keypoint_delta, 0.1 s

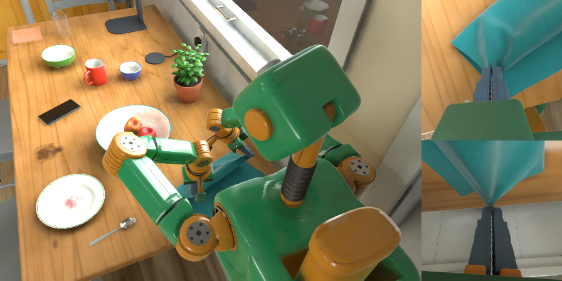R 152 845 772, 52 83 23, -26 -10 96, 2. L -21 846 615, -6 97 23, 98 2 20, 2. Camera 916, 2 72 70, 100 -3 0

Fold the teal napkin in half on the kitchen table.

R514529487516492479515495488 L520525479509501495500502493
